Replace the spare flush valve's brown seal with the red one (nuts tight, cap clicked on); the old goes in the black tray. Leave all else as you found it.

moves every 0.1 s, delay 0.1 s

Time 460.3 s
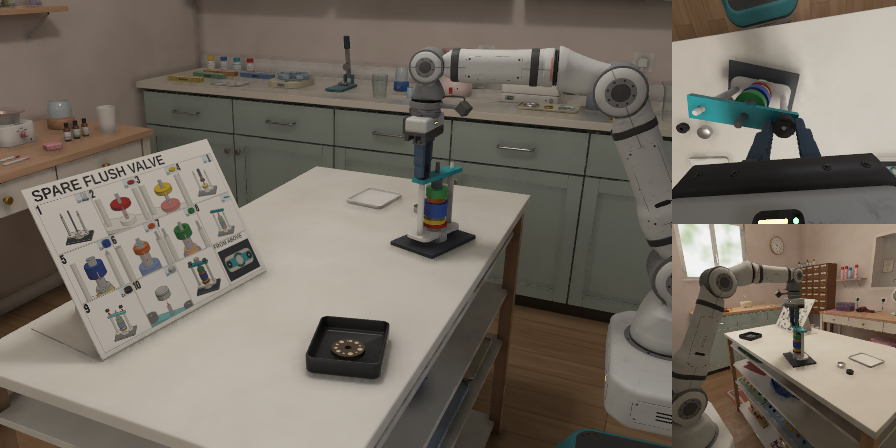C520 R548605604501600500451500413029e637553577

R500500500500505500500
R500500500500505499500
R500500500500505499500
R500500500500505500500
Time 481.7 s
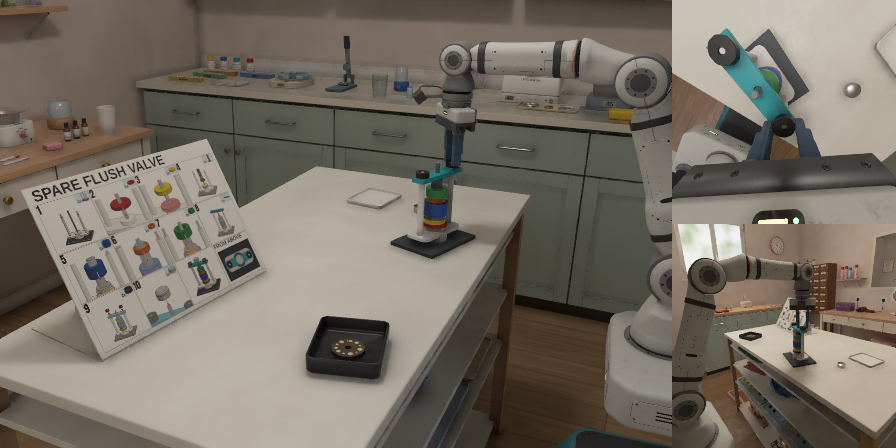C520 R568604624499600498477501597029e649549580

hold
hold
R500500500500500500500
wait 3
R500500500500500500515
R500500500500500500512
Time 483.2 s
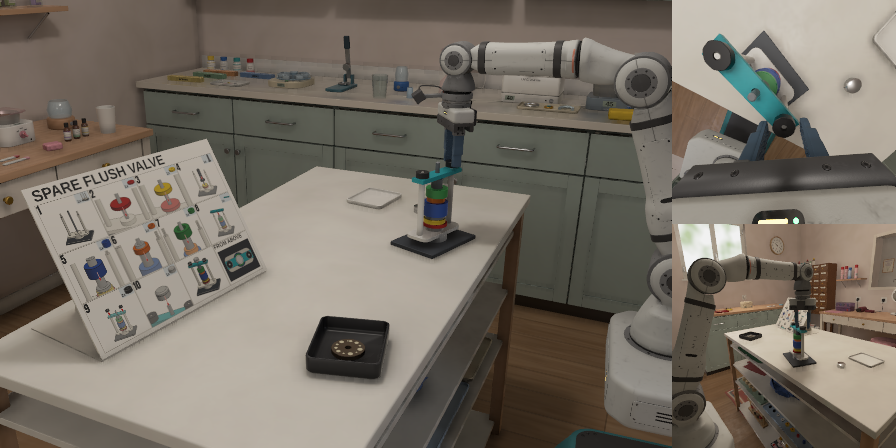C520 R568604624499600499481501598041e649549580

R499502500500482500500
R499501500500467500500
R500499500500454500500
R501499500500447500500
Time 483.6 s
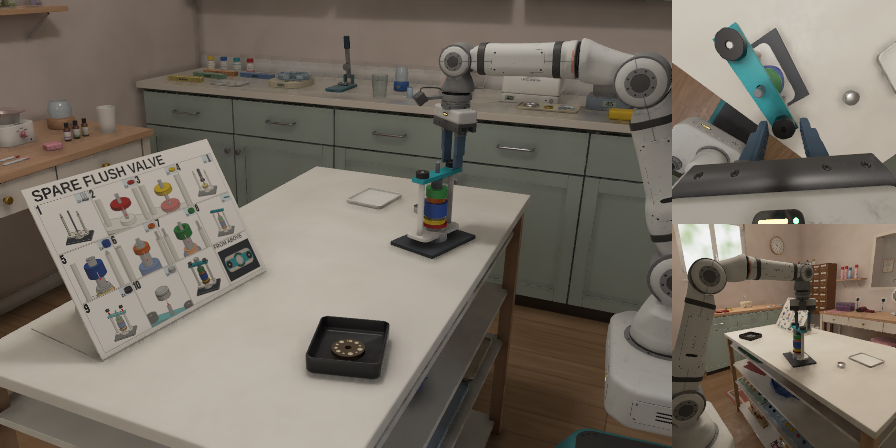C520 R567604624499600498457501590041e649549580

R501500500500446500500
R500500500500446500500
R500500500500446500500
R500500500500446500500
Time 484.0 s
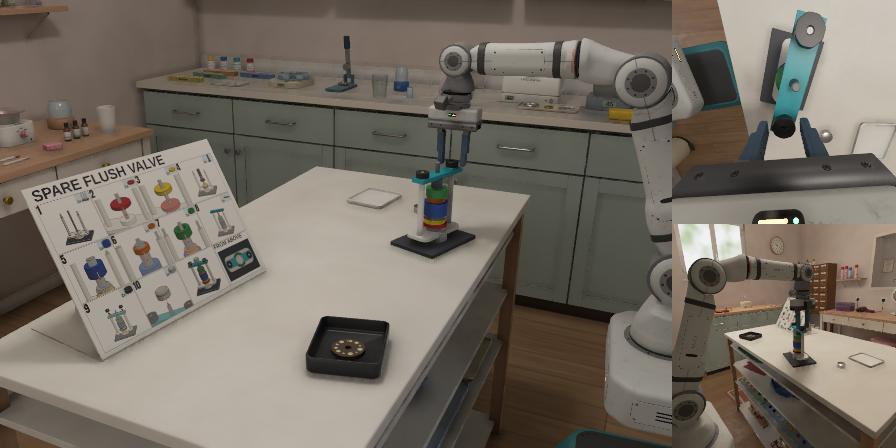C520 R567604624501600499406501535041e649549580

R500500500500446500500
R500500500500445500500
R500500500500445500500
R500500500500446500500
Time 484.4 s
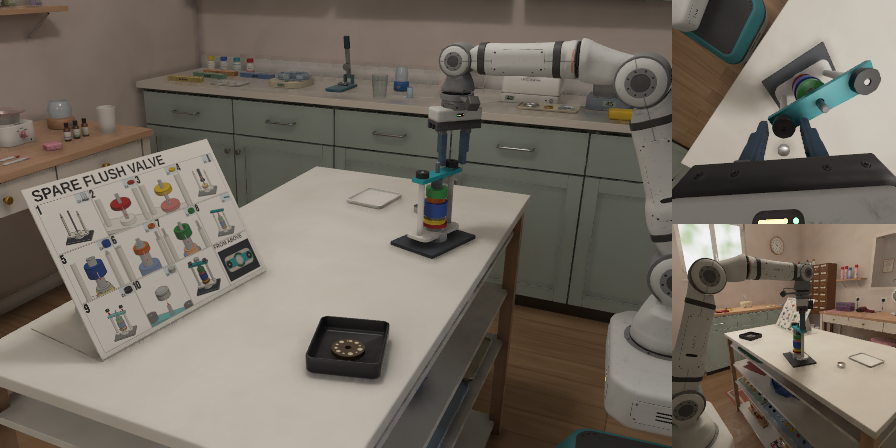C520 R567604624501600499409501458041e649549580

R500500500500450500500
R500500500500468500500
R500500499500487500500
hold
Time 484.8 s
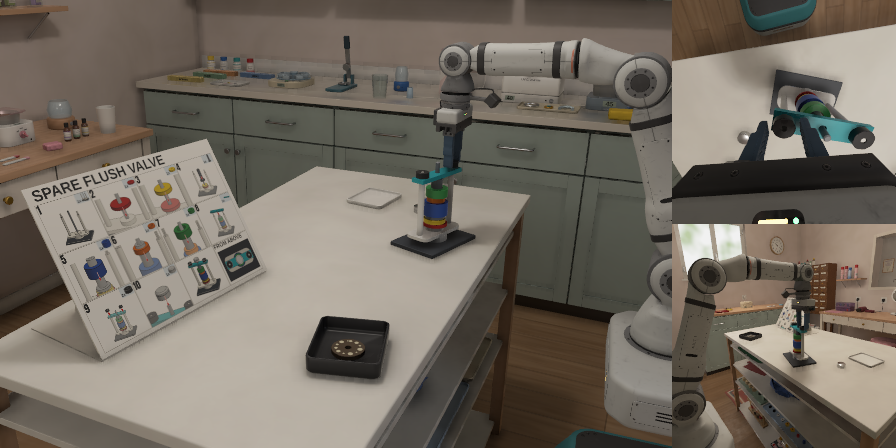C520 R567604624501600500454501411041e649549580

hold
R501500501500501500494
hold
R500499500500500500494
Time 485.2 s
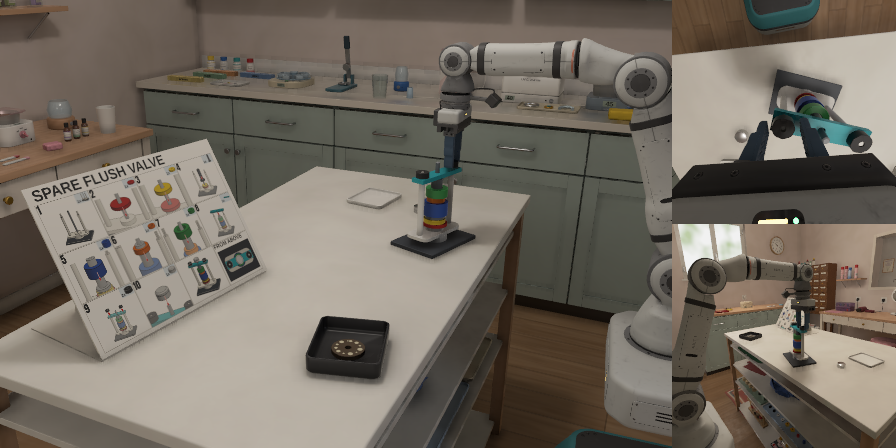C520 R567604624501600500456501410040e649549580

R500499499500500500494
R500500500
R500500500500500500494
hold
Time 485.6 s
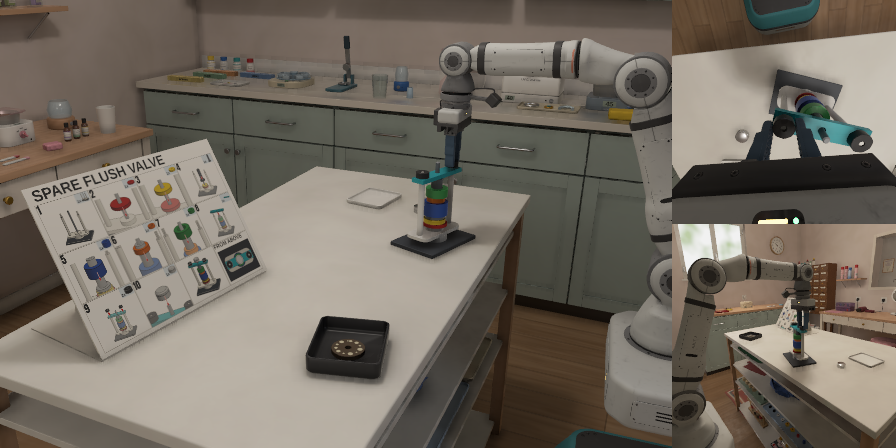C520 R567604624501600500456501410030e649549580

R500500500500500500494
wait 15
R500500500500504500500
R500500500500510500500
R500500500500514500500
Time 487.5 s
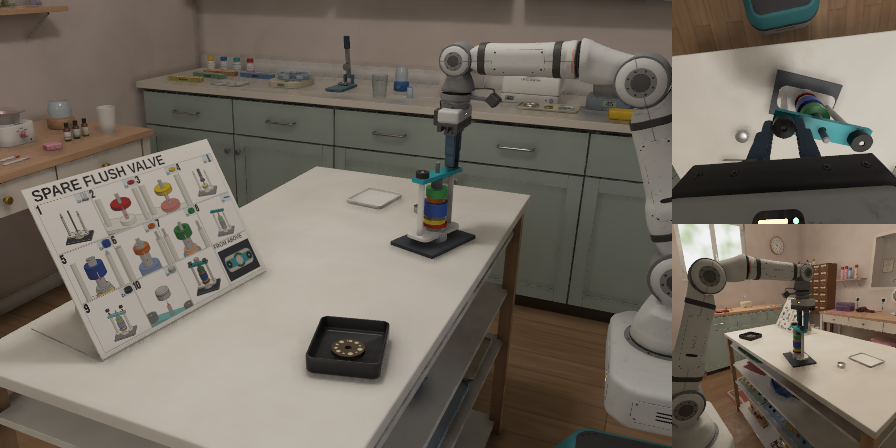C520 R567604624501600500454501411029e649549580

R500500500500516500500
R500500500500516500500
R500500500500516500500
R500500500500516500500
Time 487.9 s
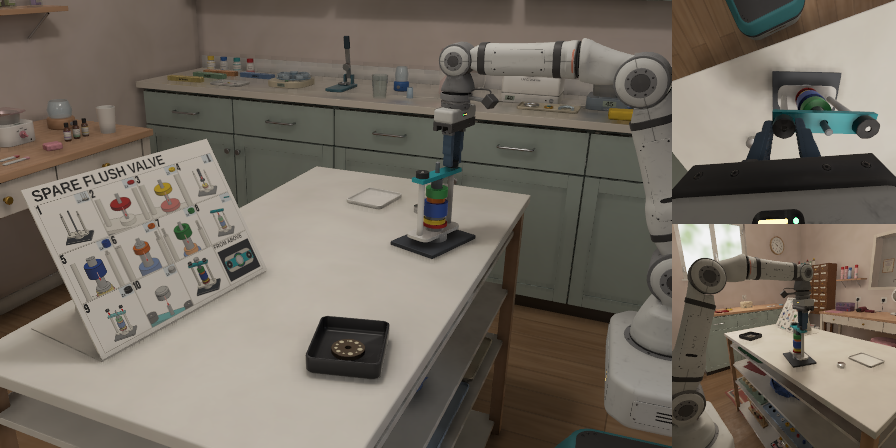C520 R567604624501600500436501423029e649549580

R500500500500516500500
R500500500500516500500
R500500500500516500500
R500500500500516500500
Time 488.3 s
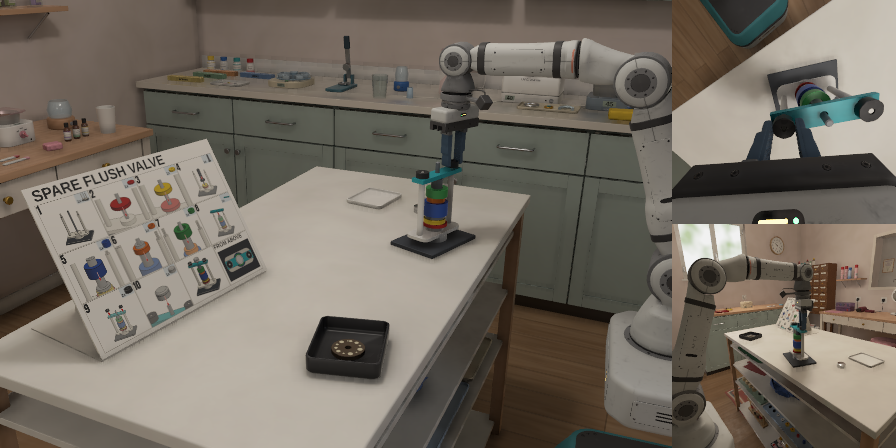C520 R567604624501600500420501440029e649549580

R500500500500516500500
R500500500500515500500
R500500500500515500500
R500500500500516500500
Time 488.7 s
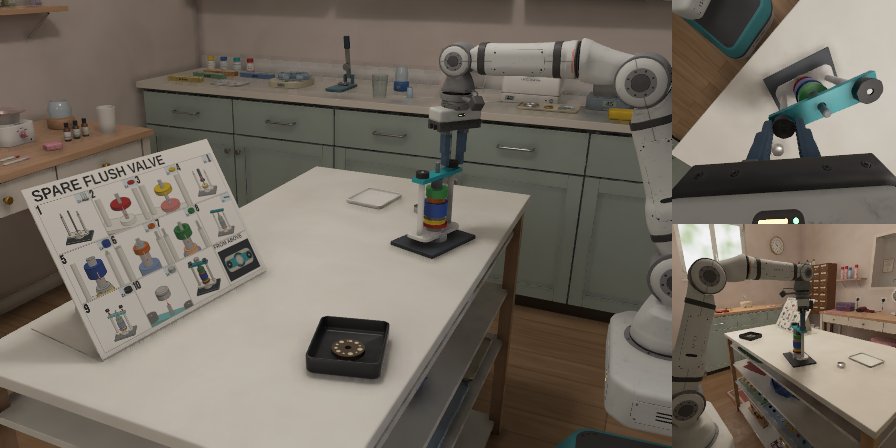C520 R567604624501600499409501460029e649549580

R500500500500516500500
R500500500500516500500
R500500500500516500500
R500500500500513500500
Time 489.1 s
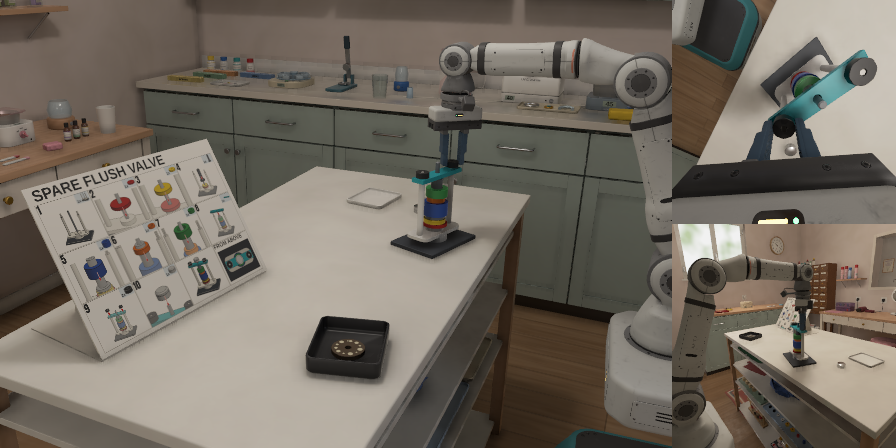C520 R567604624501600499402501482029e649549580

hold
hold
hold
R500500500500508500500
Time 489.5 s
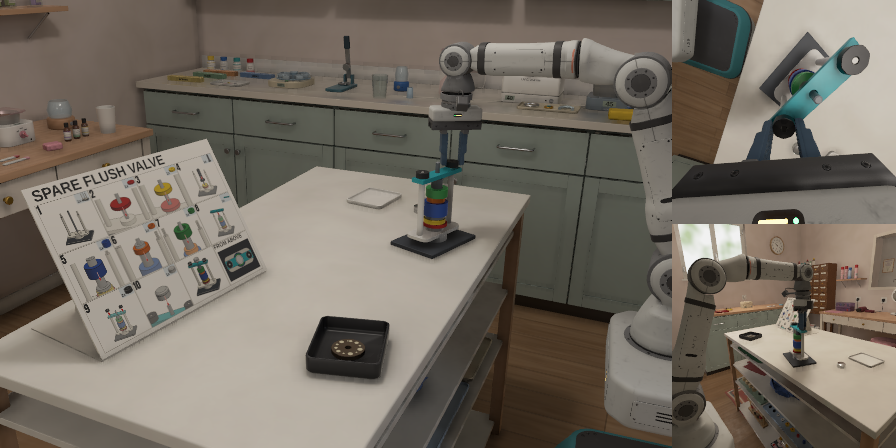C520 R567604624501600499400501493029e649549580

R500500500500522500500
R500500500500532500500
R500500500500535500500
R500500500500536500500
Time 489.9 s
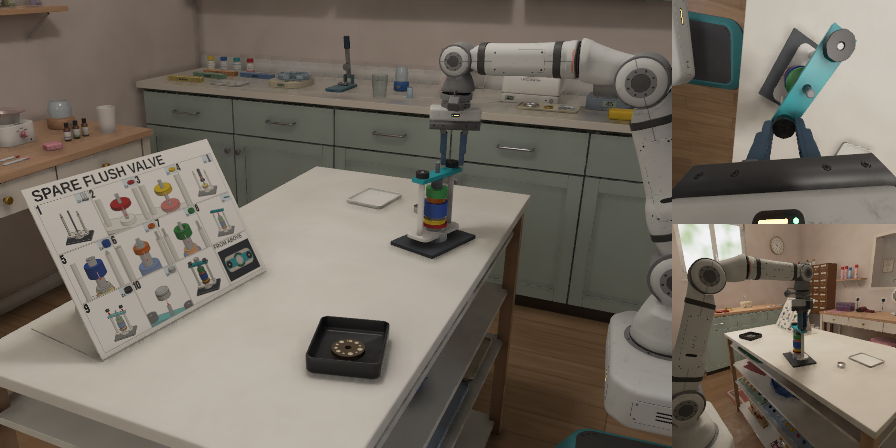C520 R567604624501600499402501520029e649549580

R500500500500536500500
R500500500500536500500
R500500500500536500500
R500500500500536500500
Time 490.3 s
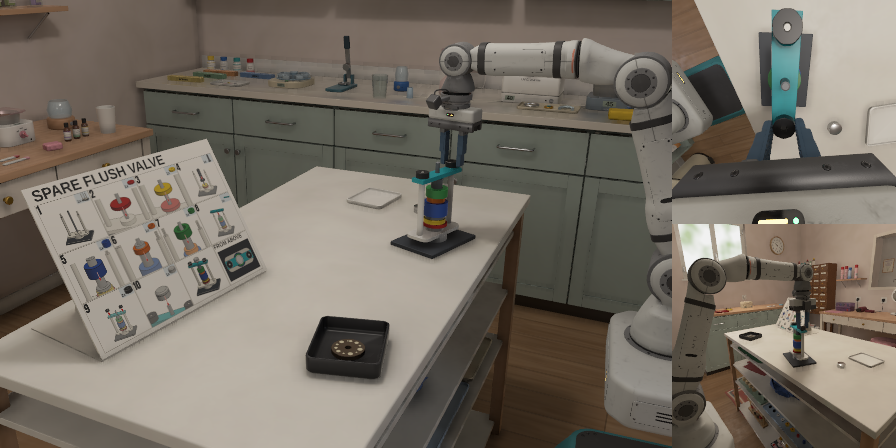C520 R567604624500600499425501566029e649549580

R500500500500536500500
R500500500500536500500
R500500500500536500500
R500500500500528500500
